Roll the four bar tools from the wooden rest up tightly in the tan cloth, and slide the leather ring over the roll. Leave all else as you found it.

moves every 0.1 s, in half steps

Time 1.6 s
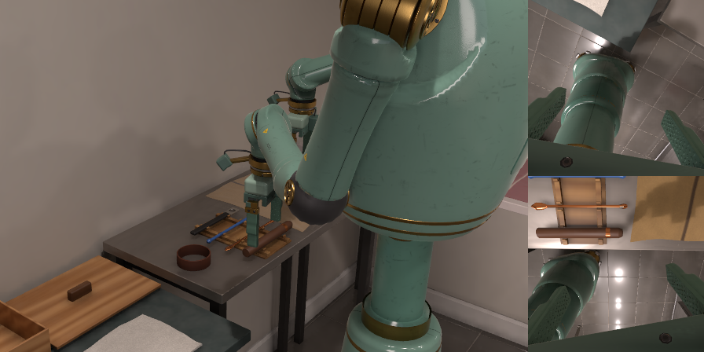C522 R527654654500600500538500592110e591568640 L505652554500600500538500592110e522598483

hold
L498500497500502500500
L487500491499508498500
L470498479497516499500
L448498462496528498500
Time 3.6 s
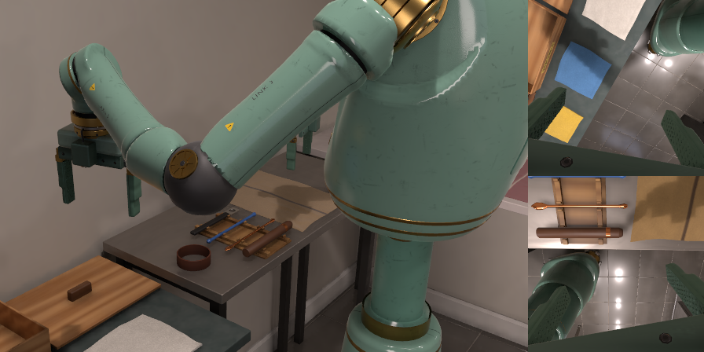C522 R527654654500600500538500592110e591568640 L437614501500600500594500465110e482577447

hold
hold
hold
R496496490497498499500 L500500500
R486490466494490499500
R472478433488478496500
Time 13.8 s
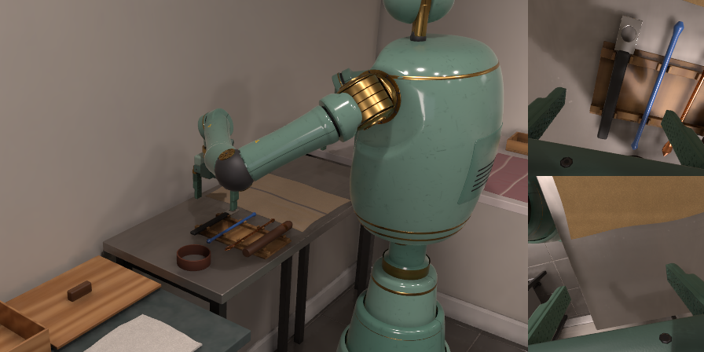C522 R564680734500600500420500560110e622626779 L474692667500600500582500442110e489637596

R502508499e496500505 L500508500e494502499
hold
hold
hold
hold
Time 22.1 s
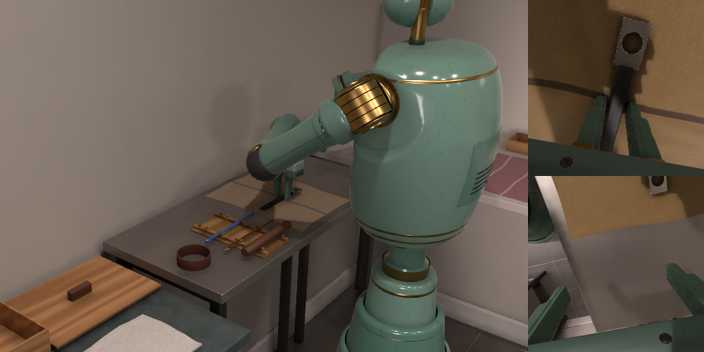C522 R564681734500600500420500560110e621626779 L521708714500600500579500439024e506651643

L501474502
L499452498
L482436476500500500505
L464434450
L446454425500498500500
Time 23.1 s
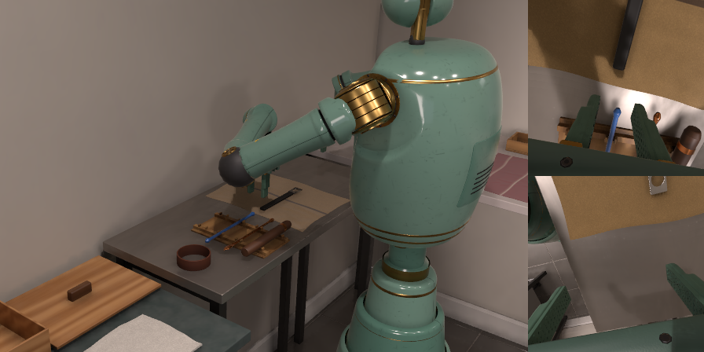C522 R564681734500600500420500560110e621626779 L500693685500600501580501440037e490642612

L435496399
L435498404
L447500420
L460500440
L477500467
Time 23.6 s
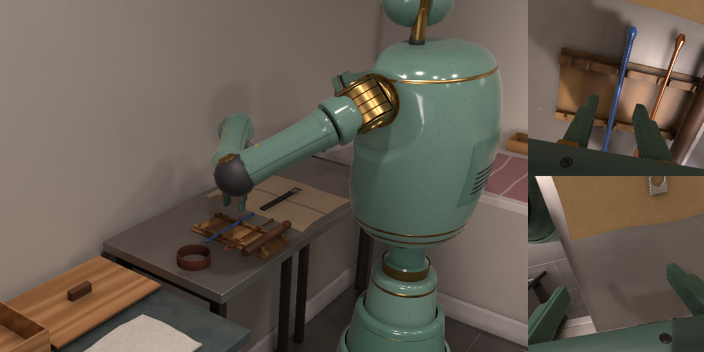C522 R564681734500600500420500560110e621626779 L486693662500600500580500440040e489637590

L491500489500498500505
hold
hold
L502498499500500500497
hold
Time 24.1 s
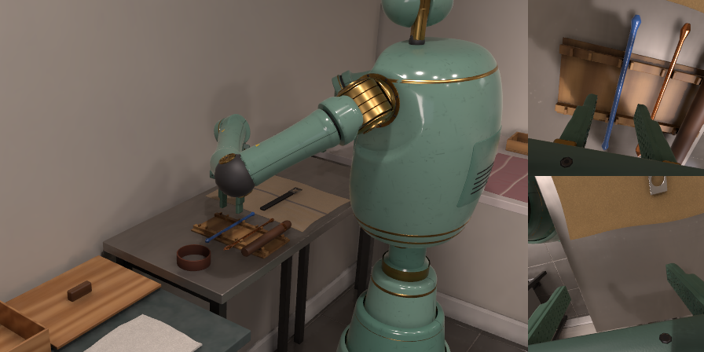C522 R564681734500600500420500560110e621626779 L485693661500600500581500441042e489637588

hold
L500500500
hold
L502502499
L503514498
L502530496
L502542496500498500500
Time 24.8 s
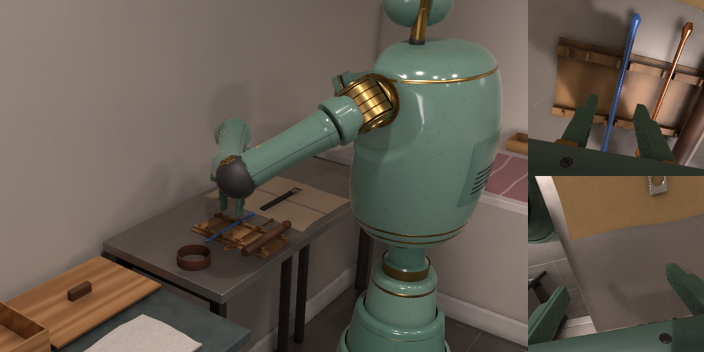C522 R564681734500600500420500560110e621626779 L485696661500600500581500441042e490638588

L501546497
L502542499
L503534501
L500520500
hold
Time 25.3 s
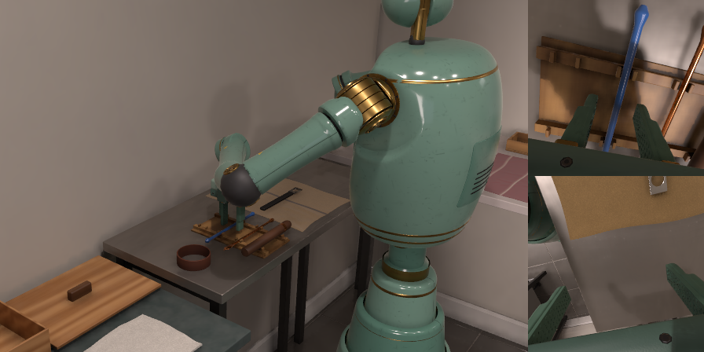C522 R564681734500600500420500560110e621626779 L485705660500600500581500442042e493642589

L500500500
L502500499500500500460
L502500499500500500460
L500498500500500500476
L500498500
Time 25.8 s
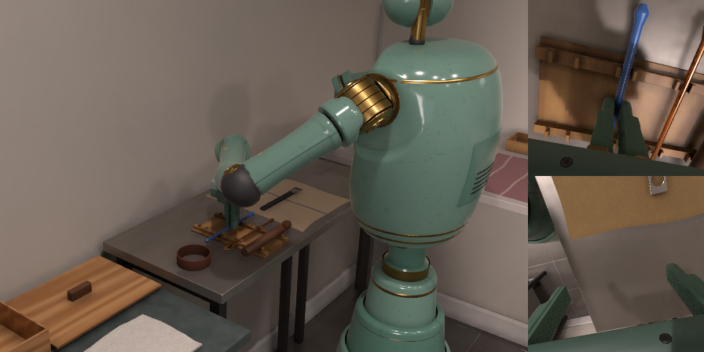C522 R564681734500600500420500560110e621626779 L485706660500600500581500442007e493642589

L500496500
L502482499
L502466499
L502456499
L500458500
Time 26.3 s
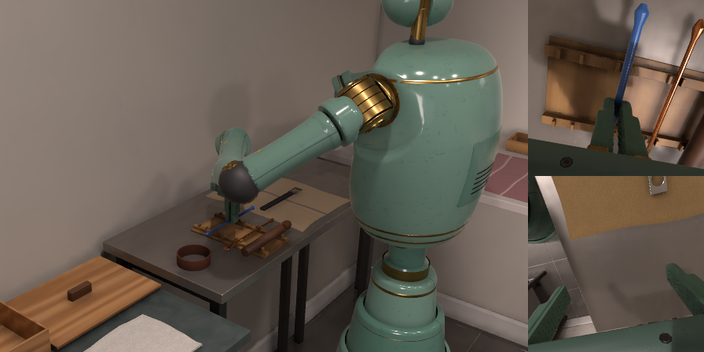C522 R564681734500600500420500560110e621626779 L485700660500600500581500442006e491640588

L500474500
hold
hold
hold
L518498522
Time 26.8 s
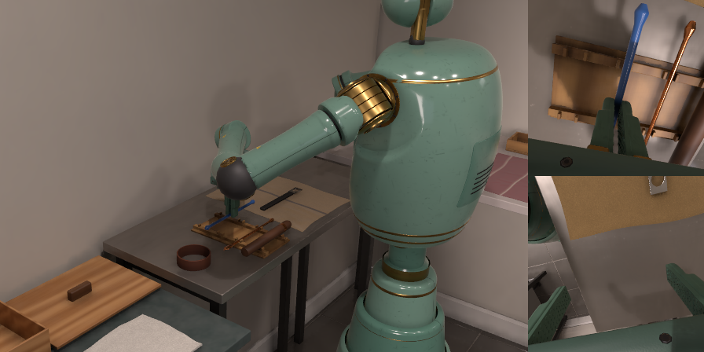C522 R564681734500600500420500560110e621626779 L485697661500600500581500442006e490638588

L537498548
L558498574499502503500e499528574
L574498588e503532592
L580498598500502500500
L580500601502502499500
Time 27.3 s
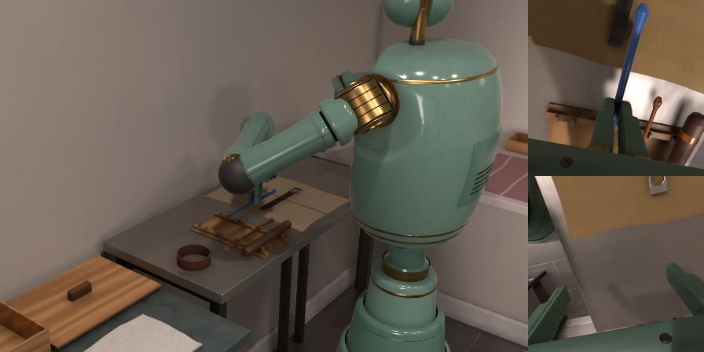C522 R564681734500600500420500560110e621626779 L502696682500600499580500441006e490644608

L580500601502502499500
L580500598
L580500598500502500500e540510609
L576504594501504502500e549512601
L556526571
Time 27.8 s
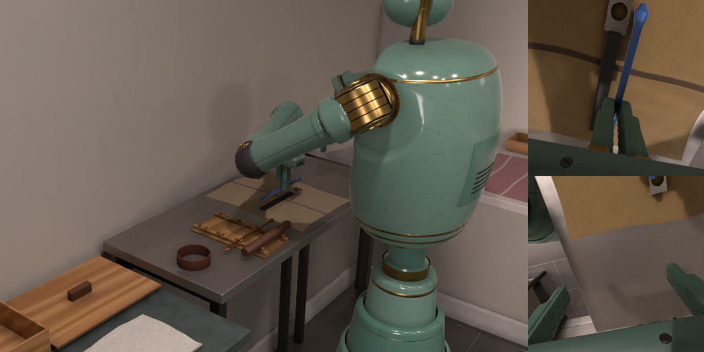C522 R564681734500600500420500560110e621626779 L522697708499600499579500439006e499647637

L531550542
L511552517
L502536503
L500518500502500499500
hold
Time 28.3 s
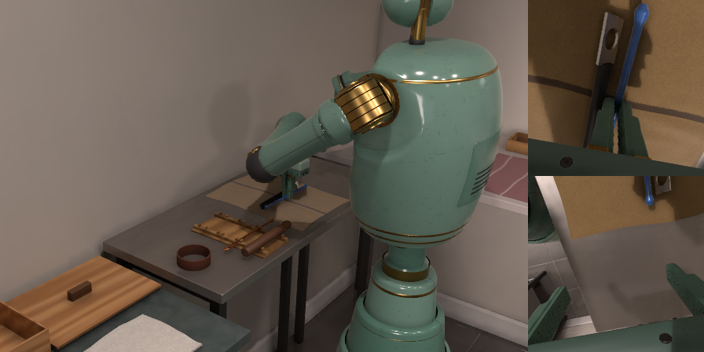C522 R565681734500600500420500560110e621626779 L525706711499600500579500439006e505652642

hold
hold
L499500498500500500514
L501498497500500500507
hold
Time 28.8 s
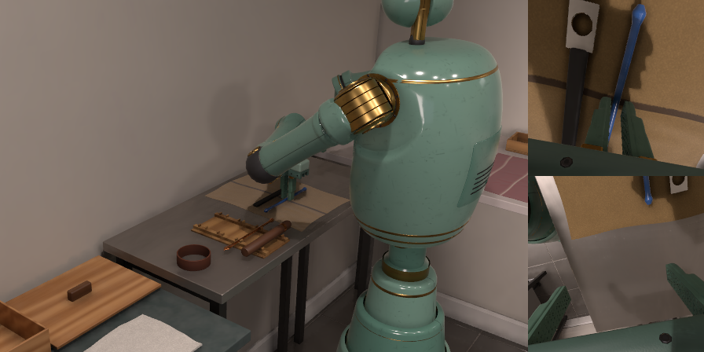C522 R564681734500600500420500560110e621626779 L525707711500600500579500439013e505652641

hold
L500498500
L500478500
L500450496500500500507
L492440465
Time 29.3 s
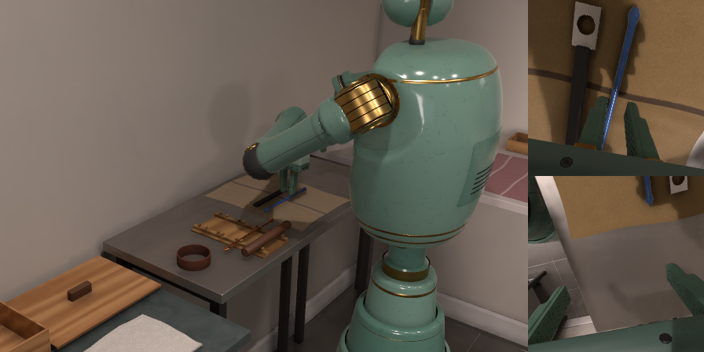C522 R564681734500600500420500560110e621626779 L525700710500600500579500439020e503650642

L485446427500500500508
L477466396500498500500
L473482382499498498508e458492394
L473492378497498499500e467496384
L472496376497498499509
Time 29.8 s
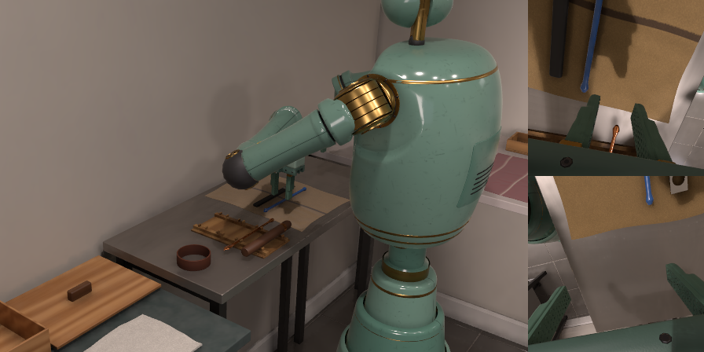C522 R564681734500600500420500560110e621626779 L518693683499600501580501440046e492646619

L474498375
L471500374497500499508
L470500377
L471500379497498499504
L475500395
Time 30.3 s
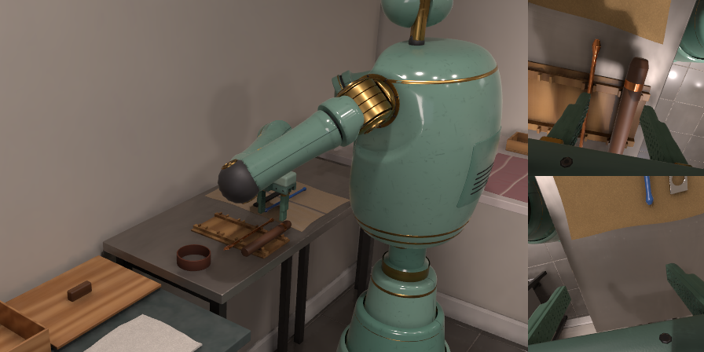C522 R564681734500600500420500560110e621626779 L511693651500600500580500441058e491638585

L480498418
L487498454500500500500
L494500483
hold
hold
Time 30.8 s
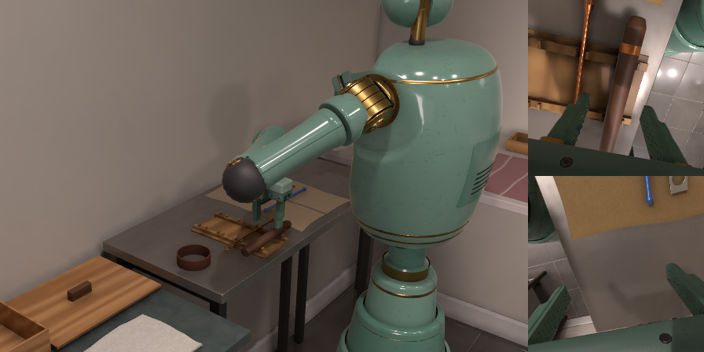C522 R564681734500600500420500560110e621626779 L509693643500600500580500441058e494632572

L505520497
L507540496
L507550496
L505544497
L503526498500498500500
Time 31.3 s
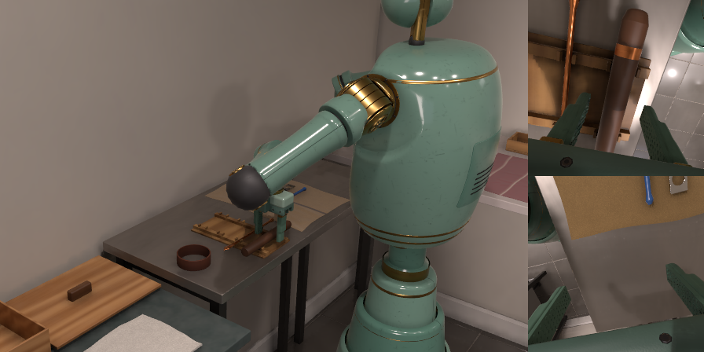C522 R564681734500600500420500560110e621626779 L510703642500600500581500441058e496636572

hold
L500500500
L500500500500500500460
hold
hold
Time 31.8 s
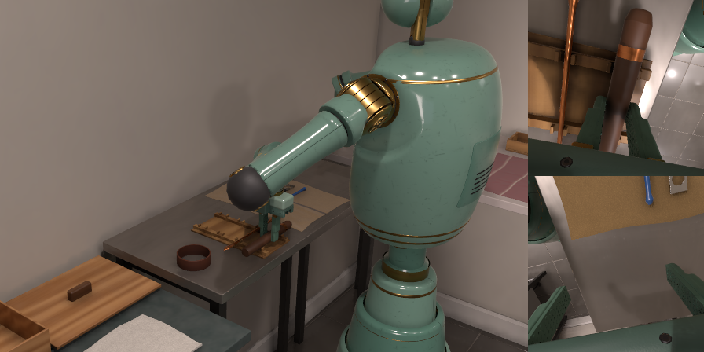C522 R564681734500600500420500560110e621626779 L510704642500600500581500441024e497637572

hold
L500496500
L500486500
L501474497
L501468497
L500468500
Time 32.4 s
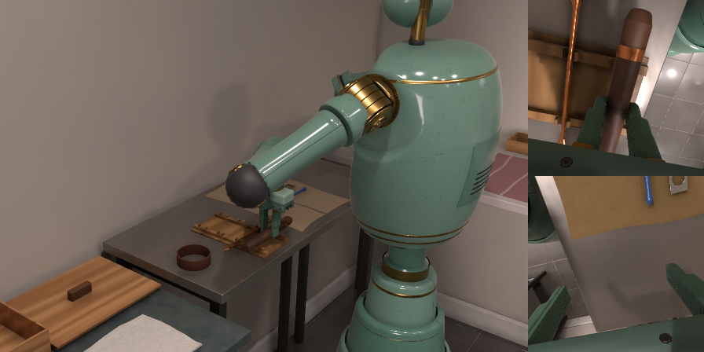C522 R564681734500600500420500560110e621626779 L510699642500600500581500441024e496635572

L500480500
L500492500
hold
hold
L507498522
L515498550500502500500e492538552
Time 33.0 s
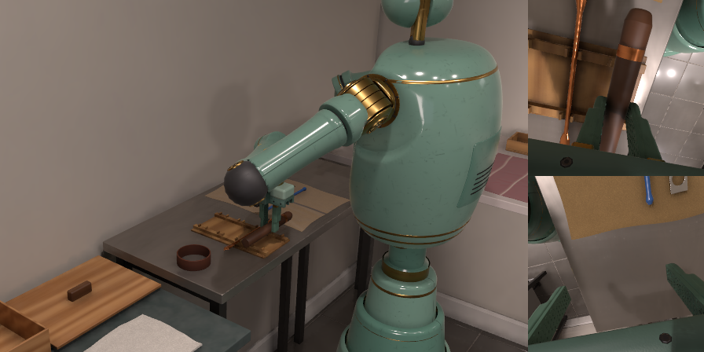C522 R564681734500600500420500560110e621626779 L510697644500600500581500441024e495635573

L522496581
L529496602
L532494612
L533496614
L532496612501502502500
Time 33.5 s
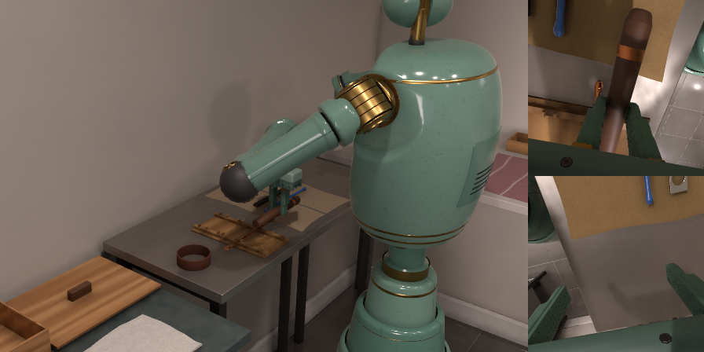C522 R564681734500600500420500560110e621626779 L517696669500600499580499441024e491645602

L533496614
L533496614502502499500e524514617
L532498615
L532500612
L530504604503502501500
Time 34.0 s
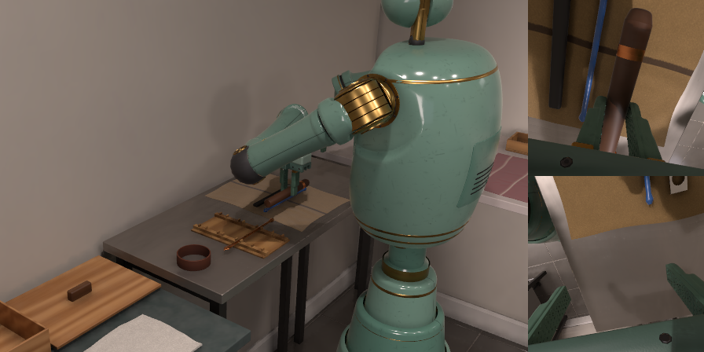C522 R564681734500600500420500560110e621626779 L526696699500600499580499439024e497648633

L521526572
L511550533
L501550506
L496536498e517526489
L496518498
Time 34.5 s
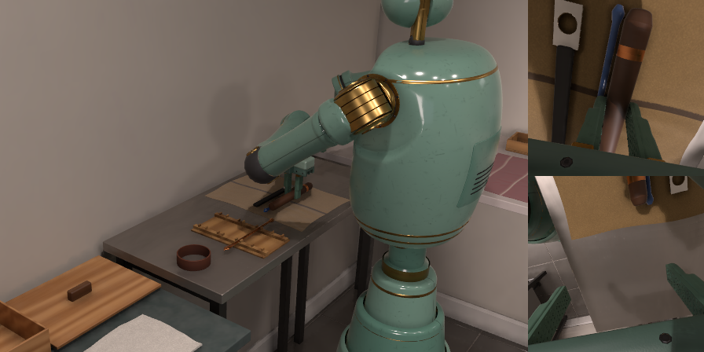C522 R564681734500600500420500560110e621626779 L528705709500600500579500439024e505652640

hold
hold
L501500497
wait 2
L500500500500500500514
L500500500500500500507
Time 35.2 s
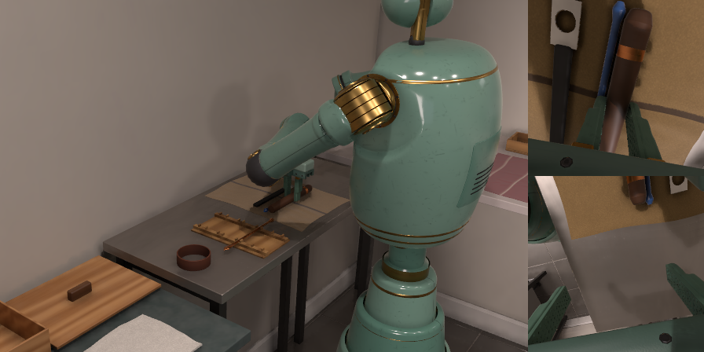C522 R564681734500600500420500560110e621626779 L528706709500600500579500439032e506653640

hold
hold
L502486499
L501462497
L491446482
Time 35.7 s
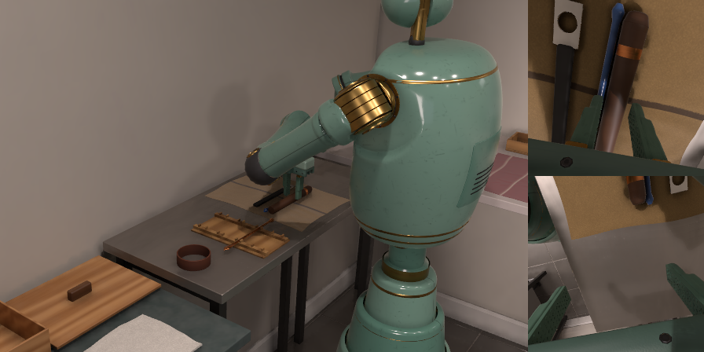C522 R564681734500600500420500560110e621626779 L528703709500600500579500439031e504652640

L474442455
L459454427500498500504
L449474407
L445488397e465490395
L446496395497498499500e475492388
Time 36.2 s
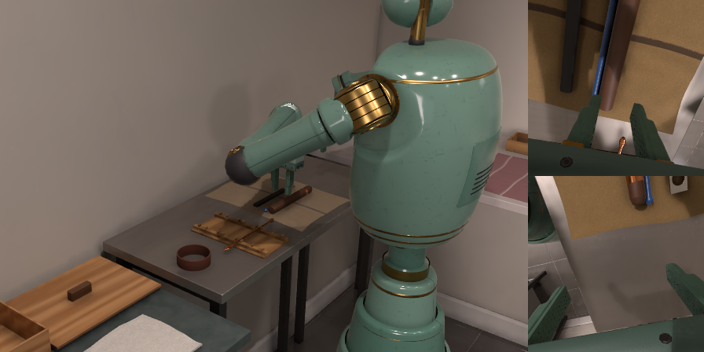C522 R564681734500600500420500560110e621626779 L518693690500600501580501439035e493646622

L444498396497498499504e480488385
L443500394e488482383
L442500392e496476380
L443500394e504470382
L450500409498498501503
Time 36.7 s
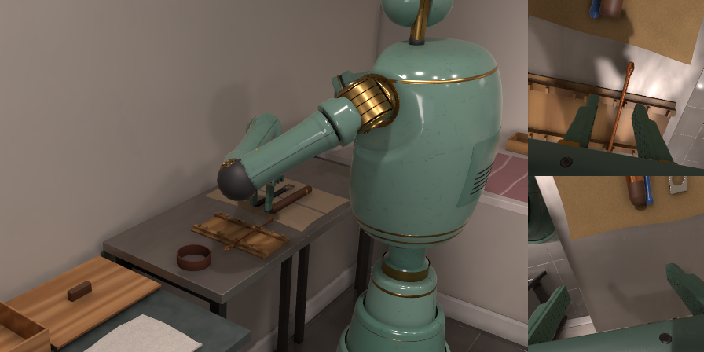C522 R564681734500600500420500560110e621626779 L503693663500600500580500440039e491641591

L460498428
L474498455
L489498479
hold
hold
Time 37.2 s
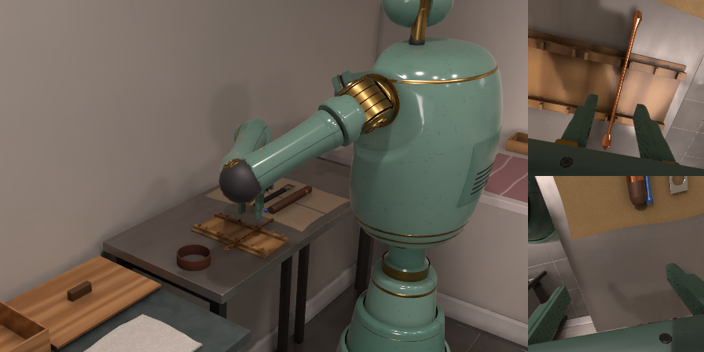C522 R564681734500600500420500560110e621626779 L497692652499600500581500441042e492636580

hold
L502516499
L504532495502498499500
L504544495
L501546494500498500500
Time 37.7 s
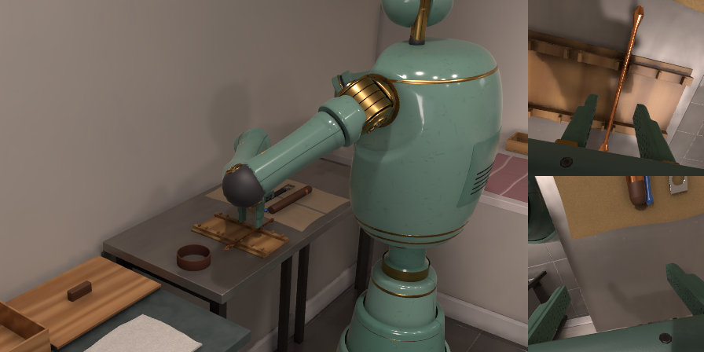C522 R564681734500600500420500560110e621626779 L498699651500600500581500441042e494638579

L502542499
L502536499
L502520499
L502506499
hold
L500500500500500500460
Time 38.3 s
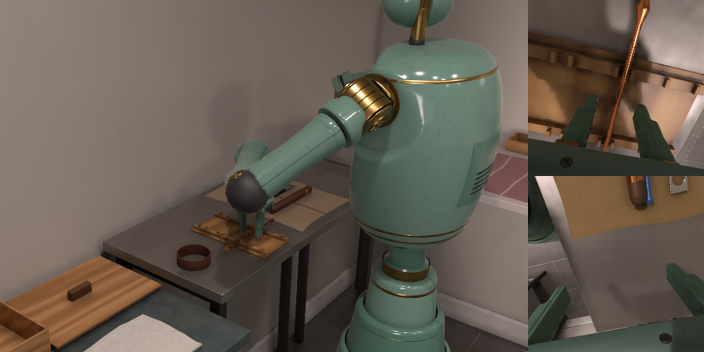C522 R564681734500600500420500560110e621626779 L498706651500600500581500442042e496642579

L500500500500500500460
L500498500500500500470
hold
L500496500
L502482499
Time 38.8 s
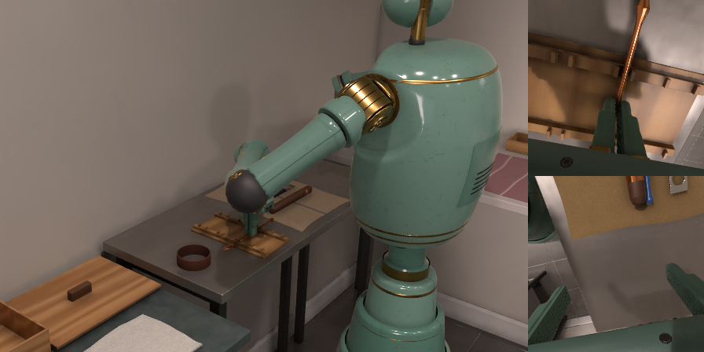C522 R564681734500600500420500560110e621626779 L498705651500600500581500442005e496642579

L503464501
L501456502
L500458500
L499474498
L500490500
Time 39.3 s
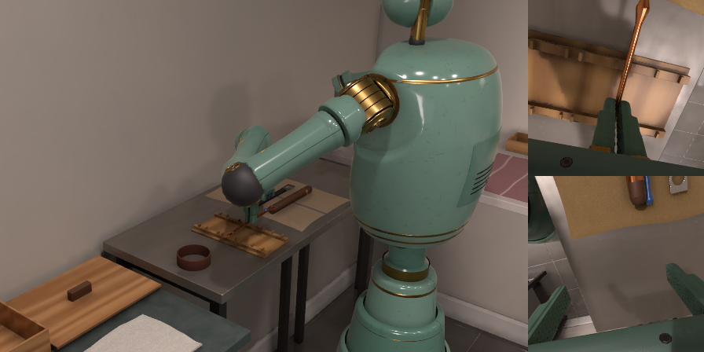C522 R564681734500600500420500560110e621626779 L498696651500600500581500442005e493637579

hold
hold
L510498527
L522498557
L536498591500502500500
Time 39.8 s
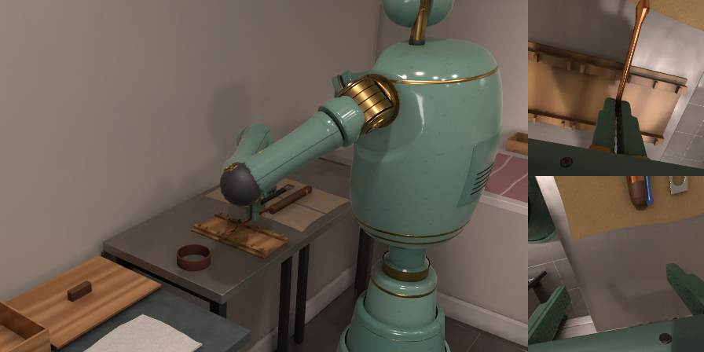C522 R564681734500600500420500560110e621626779 L500696657500600500581500442005e492640585

L545498609e495540616
L548496618500504500500
L548496621
L548496621
L548498621503502501500
